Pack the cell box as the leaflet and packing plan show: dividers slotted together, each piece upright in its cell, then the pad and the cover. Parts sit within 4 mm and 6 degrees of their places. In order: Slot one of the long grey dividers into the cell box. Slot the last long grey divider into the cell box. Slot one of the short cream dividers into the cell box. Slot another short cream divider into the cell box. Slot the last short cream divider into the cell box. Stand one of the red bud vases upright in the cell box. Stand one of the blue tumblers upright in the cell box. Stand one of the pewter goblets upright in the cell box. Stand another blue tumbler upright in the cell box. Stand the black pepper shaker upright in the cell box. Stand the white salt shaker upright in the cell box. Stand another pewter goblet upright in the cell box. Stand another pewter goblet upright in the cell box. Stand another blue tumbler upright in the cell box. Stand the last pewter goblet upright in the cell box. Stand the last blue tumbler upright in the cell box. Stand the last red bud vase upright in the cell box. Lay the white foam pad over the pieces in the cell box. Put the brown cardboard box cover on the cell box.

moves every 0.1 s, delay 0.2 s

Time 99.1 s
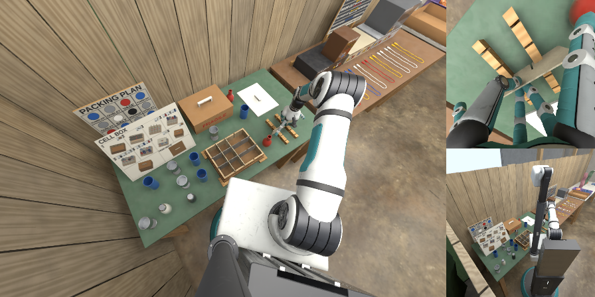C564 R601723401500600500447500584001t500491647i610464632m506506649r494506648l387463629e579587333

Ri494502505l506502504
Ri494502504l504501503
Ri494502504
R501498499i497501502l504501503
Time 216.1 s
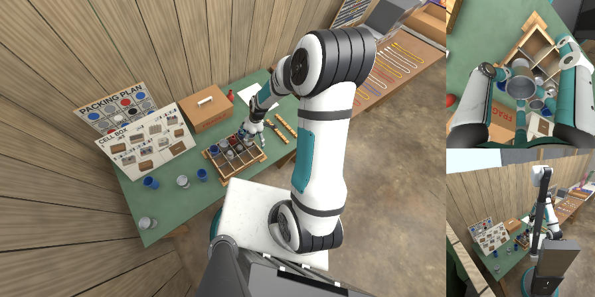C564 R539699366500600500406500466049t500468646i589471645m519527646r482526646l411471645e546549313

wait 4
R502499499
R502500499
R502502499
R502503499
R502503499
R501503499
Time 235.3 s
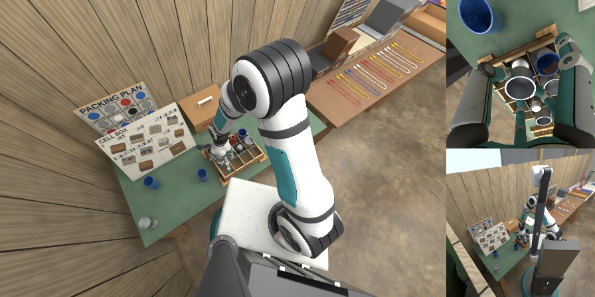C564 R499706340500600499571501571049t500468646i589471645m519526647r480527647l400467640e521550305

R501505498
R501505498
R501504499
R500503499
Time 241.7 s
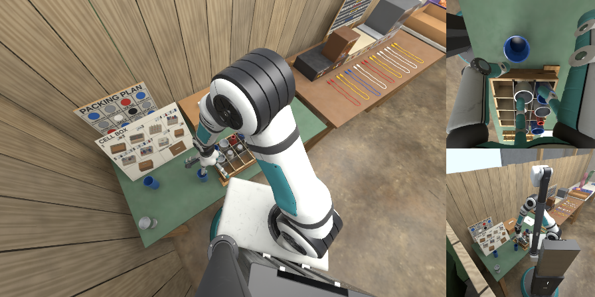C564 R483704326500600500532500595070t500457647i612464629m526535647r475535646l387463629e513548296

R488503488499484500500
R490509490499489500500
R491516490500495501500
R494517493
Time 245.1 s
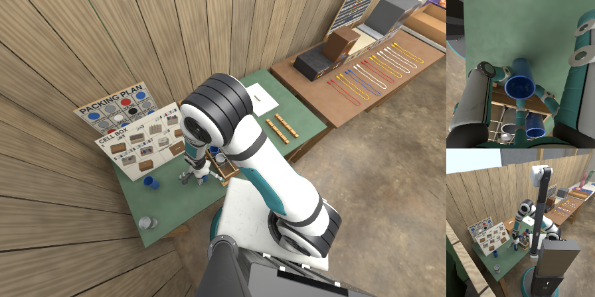C564 R474718318501600500506500600050t500467647i612464630m519526647r481526646l388464630e500559297

Ri494502505l506502505
Ri494502505l506502505
Ri494502504l506502504
Ri494502504l506502504
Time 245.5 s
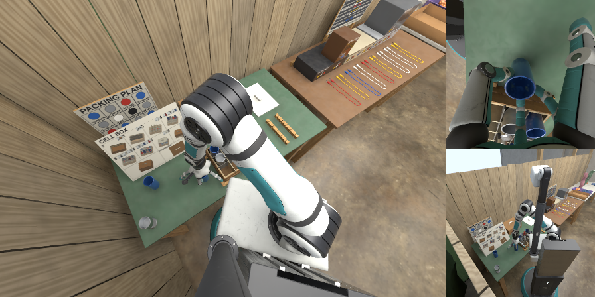C564 R474718318501600500506500600048t500468646i605466636m519526646r481526646l395466636e500559297

Ri494502504l507502504
R501498499i493502504l507502504
R501492499i493502504l507502504
R502484499i494502503l507502504
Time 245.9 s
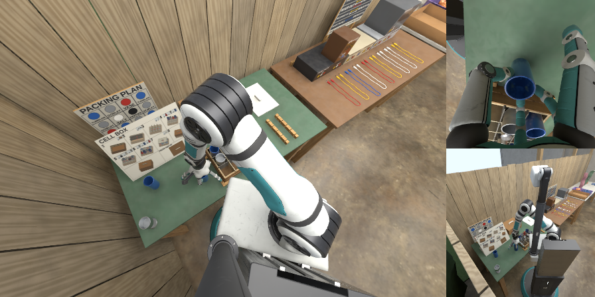C564 R474718318501600500506500600048t500468646i598468641m519526646r481526646l403468641e500559297

R501474500i495502503
R501466500
R502457500
R505452501
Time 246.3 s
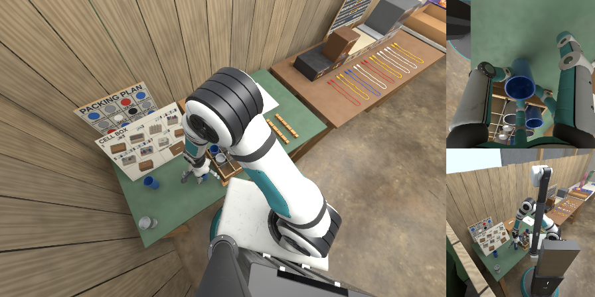C564 R475710318500600500506500600048t500468646i591470644m519526646r481526646l410471645e503554294

R510459504500496500500
R514471508500491500500
R516484511499486500500
R517491513500484499500
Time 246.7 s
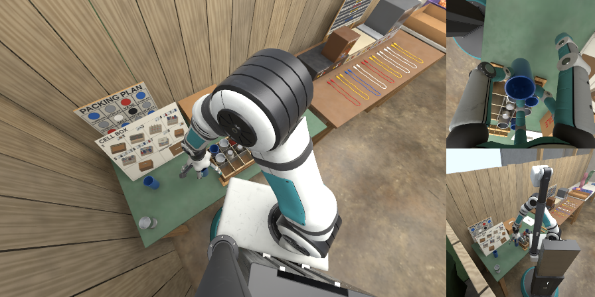C564 R477692319500600501501499600048t500468646i589471645m519526646r481526646l411471645e514542287

R520496513500483499500
R522498514500482500500
R524499514500482500500
R524499514500482500500
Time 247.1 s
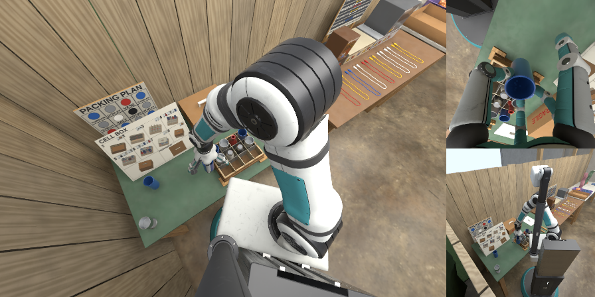C564 R485689325500600500477500597048t500468646i589471645m519526646r481526646l411471645e521539287

R524499514500482500500
R525499514500482500500
R524499513501482500500
R524499513501482500500
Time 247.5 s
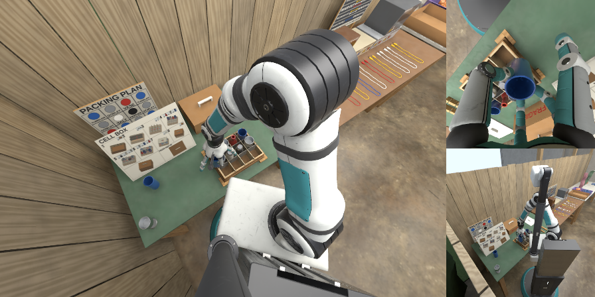C564 R495689331500600499452500588048t500468646i589471645m519526646r481526646l411471645e525538291

R524500513500482499500
R525500512500482499500
R525500511501482500500
R525499510501483500500
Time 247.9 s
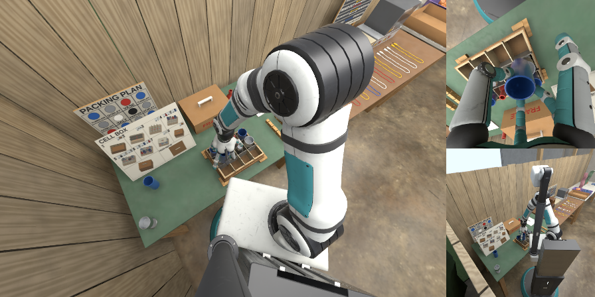C564 R505690338500600499430500571048t500468646i589471645m519526646r481526646l411471645e530538294

R524499508500483500500
R524498507500482499500
R524499506500482499500
R525499506501482500500
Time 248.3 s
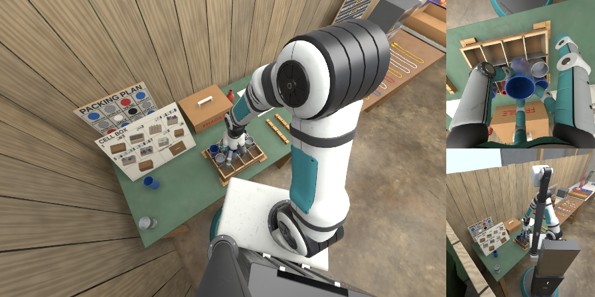C564 R515690342500600500414500550048t500468646i589471645m519526646r481526646l411471645e535538296

R525498506501482500500
R525497506500482500500
R525498507500482500500
R525498508500482499500
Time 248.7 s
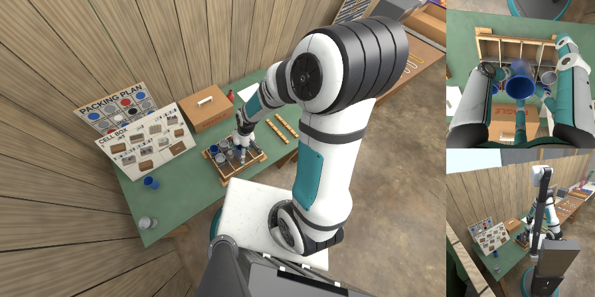C564 R525690345500600500403500525048t500468646i589471645m519526646r481526646l411471645e540538297

R525498507500483499500
R526498505501483500500
R526499505501482500500
R524499505500482500500
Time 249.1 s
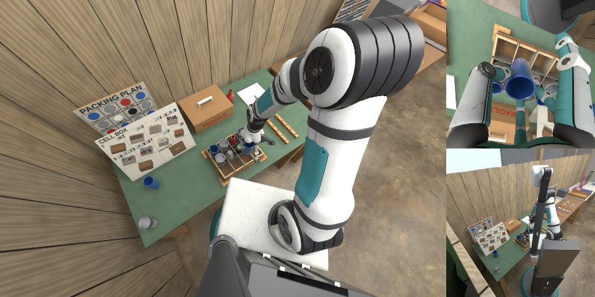C564 R536689348500600500400500499048t500468646i589471645m519526646r481526646l411471645e545538299

R519499505500483499500
R515501504500484499500
R512510502500489500500
R512519501
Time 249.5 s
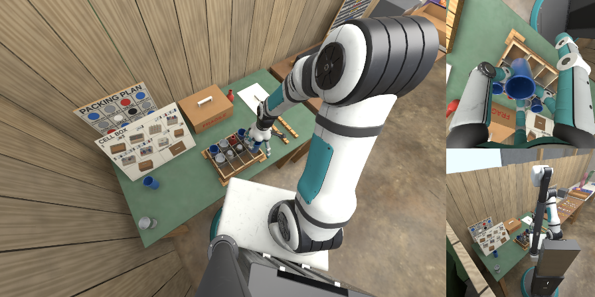C564 R545690351500600500404500473048t500468646i589471645m519526646r481526646l411471645e549538300

R508519500
R504513500
R502506499
hold
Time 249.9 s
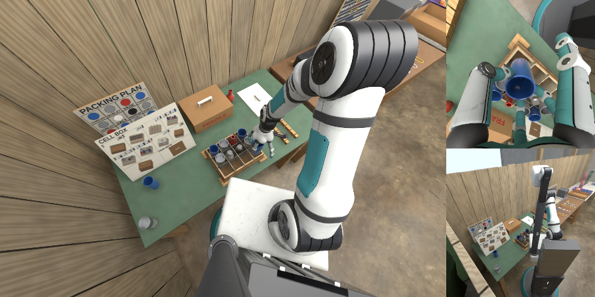C564 R549697352500600500406500466048t500468646i589471645m519526646r481526646l411471645e551542306

hold
hold
hold
Rm494489495
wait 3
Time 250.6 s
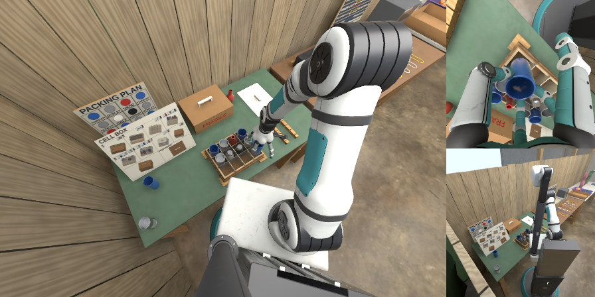C564 R549698352500600500406500466048t500468646i589471645m519526646r481526646l411471645e551543308

hold
R500501499
R500503500
R500504500
R500503500r505490496
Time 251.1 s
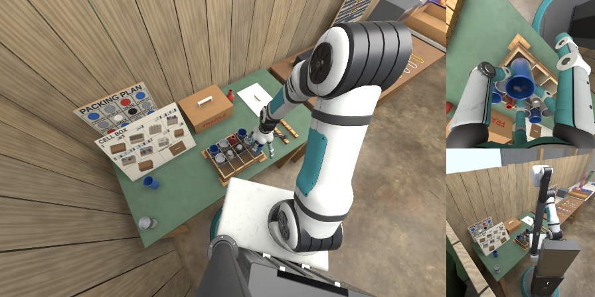C564 R549698352500600500406500467048t500468646i589471645m519526646r481526646l411471645e551544308

R501503500
R502504500
R502504500
R501504500
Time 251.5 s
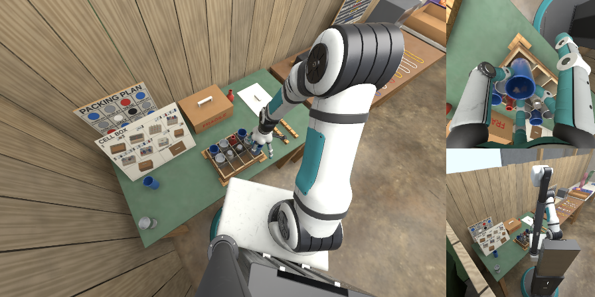C564 R549700353500600500406500466048t500468646i589471645m519526646r481526646l411471645e551545310

R500504499
R500504498
R500504498
R501504499
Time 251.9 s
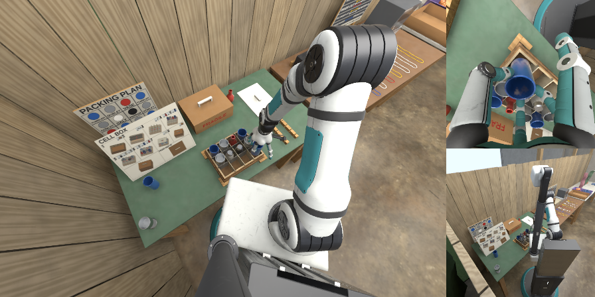C564 R549703353500600500406500467048t500468646i589471645m519526646r481526646l411471645e551547312

R501505499
R501505499
R501504499
R501503499
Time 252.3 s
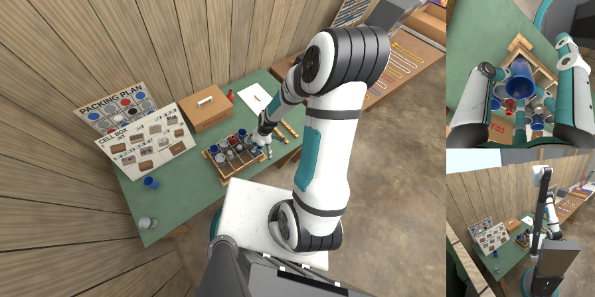C564 R549705353500600500406500467048t500468646i589471645m519526646r481526646l411471645e551548314

R501503499
R501504499
R500504498
R500504498
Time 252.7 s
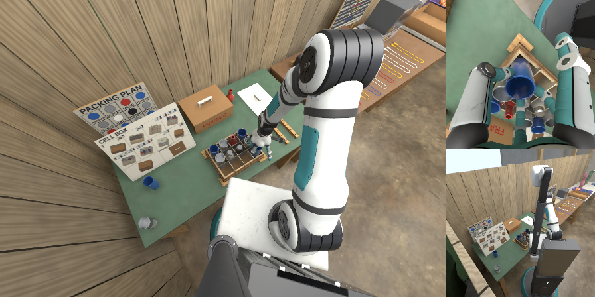C564 R549707353500600500406500467048t500468646i589471645m519526646r481526646l411471645e551550315

R500504499t500514494m493489496r506491497
R501504499
R501504499
R501504499
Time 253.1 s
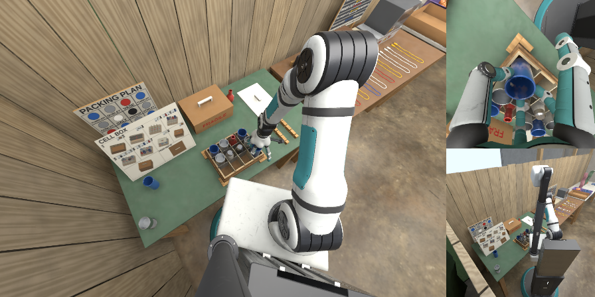C564 R549710353500600500406500467048t500468646i589471645m519526646r481526646l411471645e551552317

R501504499
R501505498
R501504498
R501504499
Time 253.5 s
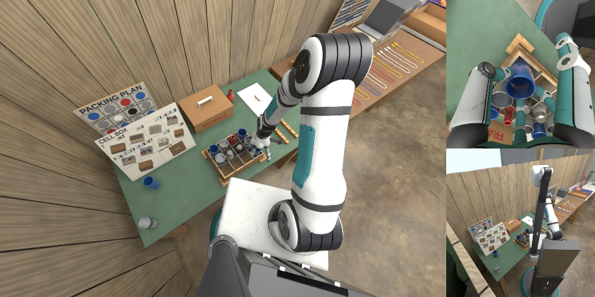C564 R549712353500600500406500467048t500468646i589471645m519526647r481526647l411471645e551553318

R501504499
R501504499
R501503499
hold
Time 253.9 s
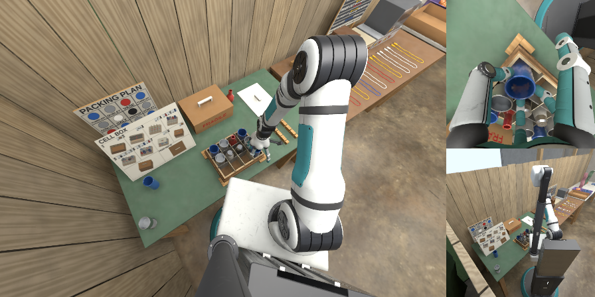C564 R549715353500600500406500467048t500468646i589471645m519526647r481526647l411471645e551555320

R500501499
R500501499
R500501499
hold
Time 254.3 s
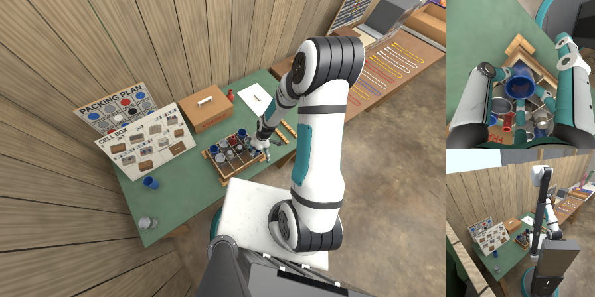C564 R549716353500600500406500467048t500468646i589471645m519526647r481526647l411471645e551556321

hold
R501499499
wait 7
R501499498t500512495m493490495r506491496
Rt500506498m497495498r503496498
Rt500499500m501500500r500501500
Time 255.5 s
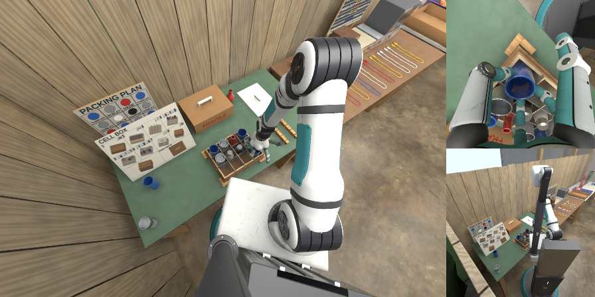C564 R549717353500600500406500467048t500468646i589471645m519526647r481526647l411471645e551557321

hold
Rm501501500r499501500
Rt500500499
Rt500499500m501502500r499502500
Rt500495500i504499498m503505500r497504500l496499498
Rt500494500i513496492l487496492
Rt500496500i516495490l484495490
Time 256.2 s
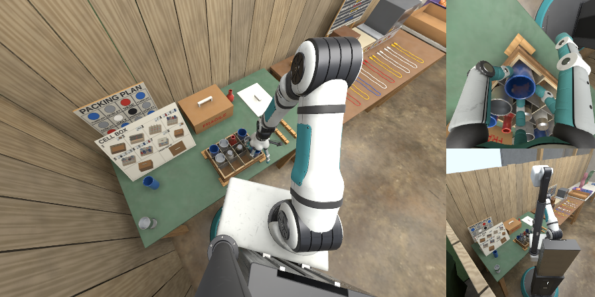C564 R549717353500600500406500467053t500465646i589471645m520527647r480528647l411471645e551557321

Rt500499500i517494488m501501499l485495489
Rt500501500i512496491l489496491
Ri508497493l492497493
Rl495499496
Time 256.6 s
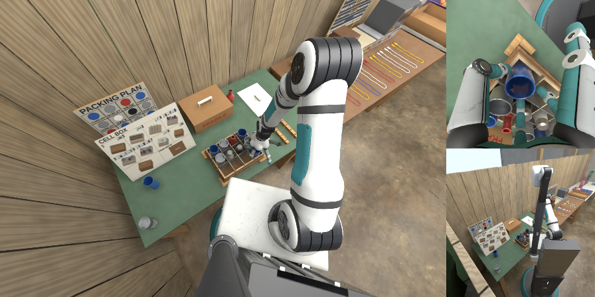C564 R549717353500600500406500467063t500460646i604466636m523532647r477531647l396466637e551557321

Rl497499498
Rl498500499
R500494499i501500499
R500486499t500499500m501501500r499501499
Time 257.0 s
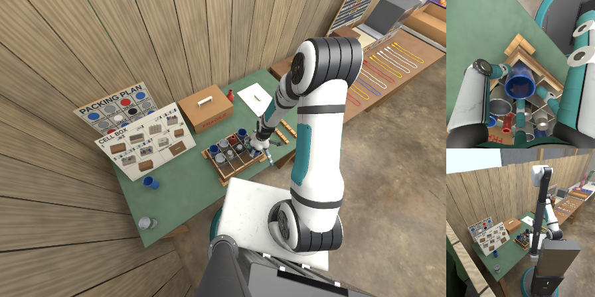C564 R549717353500600500406500467062t500461646i612464630m523532646r477531647l388464630e551557321

R498477498t500496500m502503500r497503499
R493471497r498503500
R480474493500502500500
R464482488500504500500
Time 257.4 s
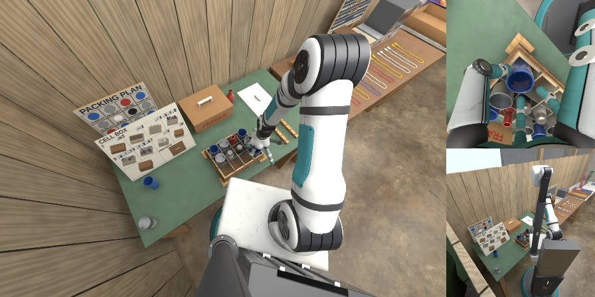C564 R548711352500600500406500467064t500460646i613464629m524532646r477532646l387464629e551553318

R453490485500506500500
R450496485500506500500
R451499484500506501500
R453499485500506501500
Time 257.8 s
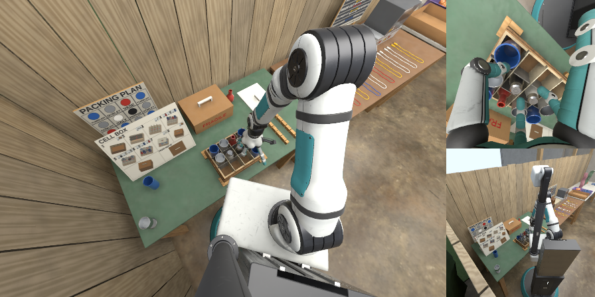C564 R534703349500600500404500472069t500457646i613464629m525534646r475534647l387464629e542546310

R453498485500506501500
R453498484500505501500
R452500480500506501500
R453502476500506501500
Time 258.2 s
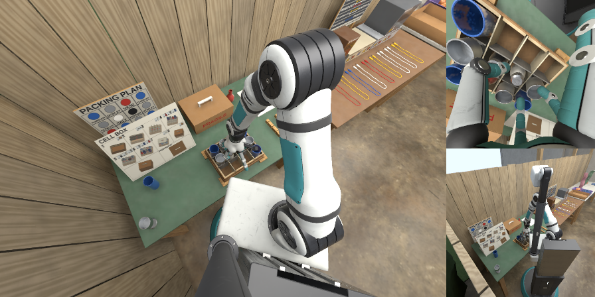C564 R513703343501600500402501481069t500457646i613464629m525534646r475534647l387464629e530546306

R455502472500506501500
R457500470500507501500
R459499469499508501500
R460499470499507501500
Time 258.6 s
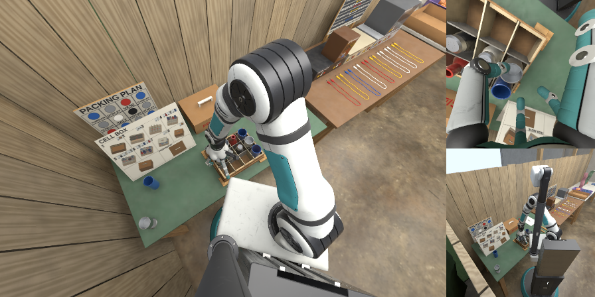C564 R493704333500600501401501489069t500457646i613464629m525534646r475534647l387464629e518547300

R458499470500507500500
R457498469500507500500
R457499467500507501500
R458499466499507501500
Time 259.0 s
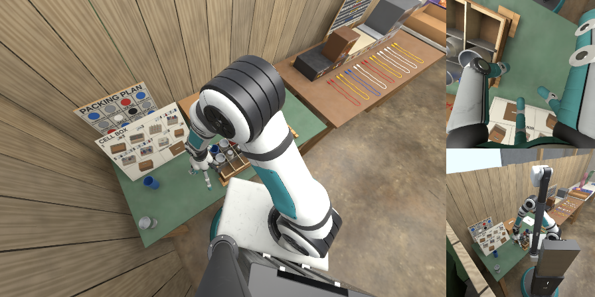C564 R475704321501600501400501501069t500457646i613464629m525534646r475534647l387464629e508548292

R461499465499506501500
R464498465500506501500
R466498464500506501500
R466498463499506501500
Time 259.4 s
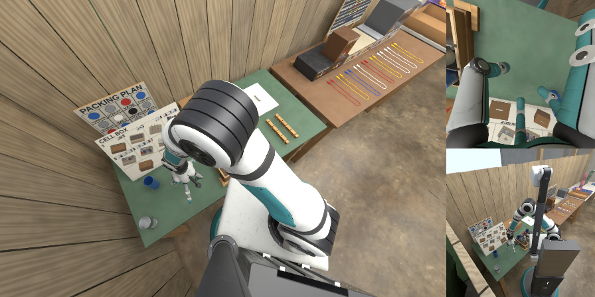C564 R457703306501600501401501511069t500457646i613464629m525534646r475534647l387464629e499551283

R466499461499506501500
R467500460500505500500
R467500461500505500500
R466500464499506501500
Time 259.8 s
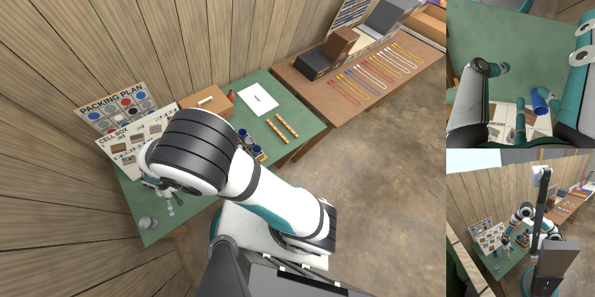C564 R441703290500600501402500520069t500457646i613464629m525534646r475534647l387464629e492553273

R465500465499506501500
R465500464499506500500
R465500464500506500500
R465501466500506501500
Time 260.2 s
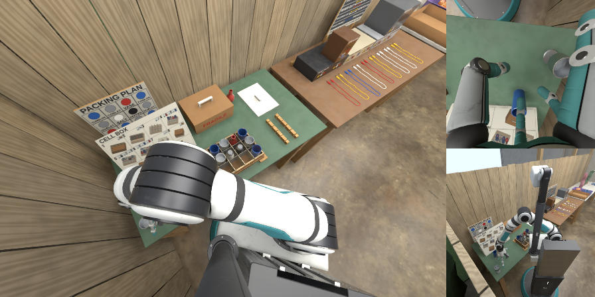C564 R426703274500600501404500529069t500457646i613464629m525534646r475534647l387464629e486558264

R473507473500505501500
R483515482
R492518492
R498515498499500501500
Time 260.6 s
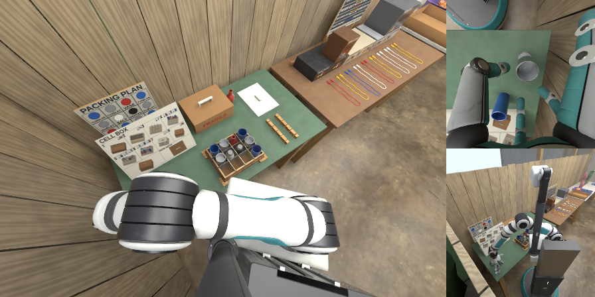C564 R411706259501600501407500537069t500457646i613464629m525534646r475534647l387464629e479568256

R501508500
hold
hold
hold
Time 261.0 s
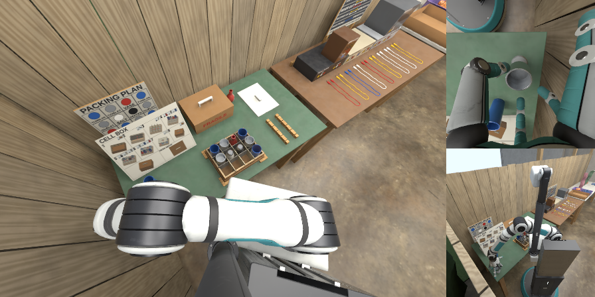C564 R409712258500600500407500537069t500457646i613464629m525534646r475534647l387464629e477572256

hold
hold
R502499501
R502499502
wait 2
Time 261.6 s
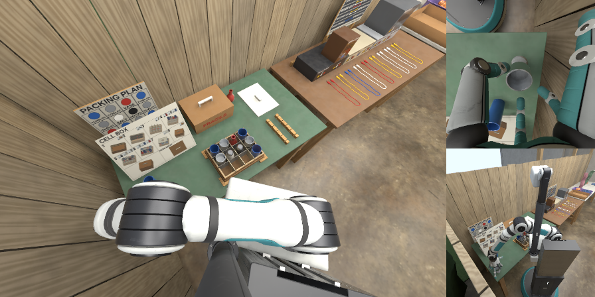C564 R410712258500600500407500537069t500457646i613464629m525534646r475534647l387464629e477572256

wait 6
R502507501
R502514501
R502515501
R502512501
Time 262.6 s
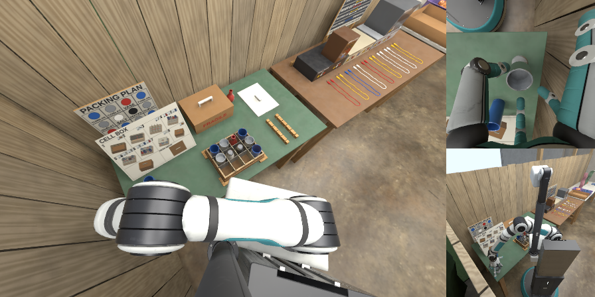C564 R410714258500600500407500537069t500457646i613464629m525534646r475534647l387464629e476574256

R502507501
hold
hold
Rt500501500m499499500r501498500
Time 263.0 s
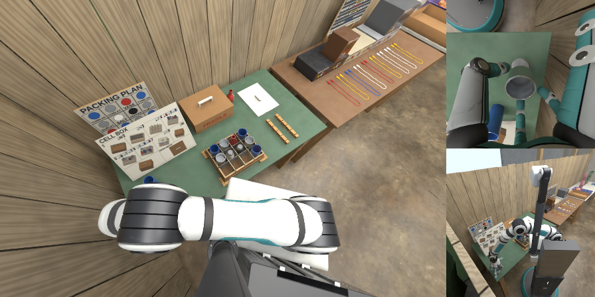C564 R410718258500600500407500537069t500457646i613464629m525534646r475534647l387464629e475576256

Rt500505500m497496500r503496500
Rr503496500
Rt500505500m498496500r503496500
Rt500504500m497496500r503496500
Rt500504500r503496500
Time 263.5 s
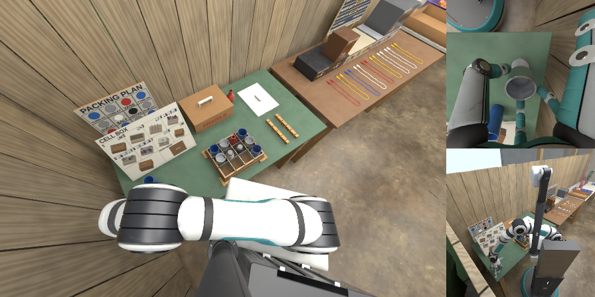C564 R410718258500600500407500537062t500461646i613464629m523532646r477531647l387464629e475576256

Rt500504500m497497500r503496500
Rt500504500m497496500r503496500
Rt500499500r500500499
Rt500501500m500499500r501499499
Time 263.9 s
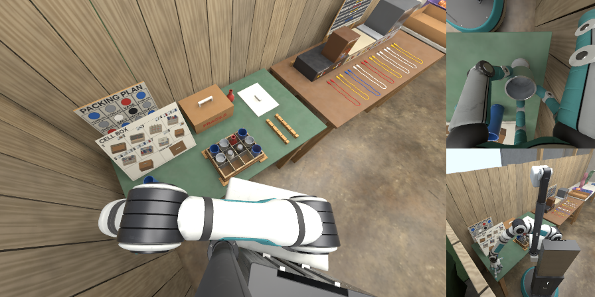C564 R410718258500600500407500537053t500465646i613464629m520528646r480528647l387464629e475576256

Rt500506498i498500502m498497498r504495498l501500501
Rt500512496i495501504m495494497r506491497l504501503
Rt500514494i494502505m493491495r508489495l507502506
Ri494502505
Rt500513495i494502505l506502505
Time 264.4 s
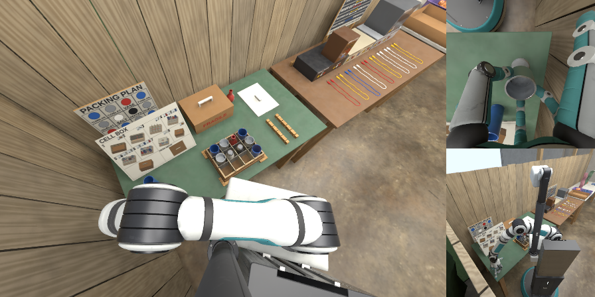C564 R410718258500600500407500537050t500467646i610464631m519526646r481526646l390464632e475576256

Ri494502505m494491496l506502505
Ri494502504l506502505
Ri494502504l506502504
R502498500i494502504l503501502
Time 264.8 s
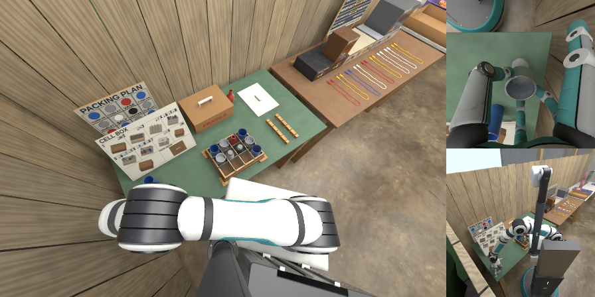C564 R410718258500600500407500537049t500467646i603466637m519526646r481526646l397467637e475576256

R502492500i493502504
R502484501i493502504l502501501
R501474502i494502504
R501466502i495502503l503501502
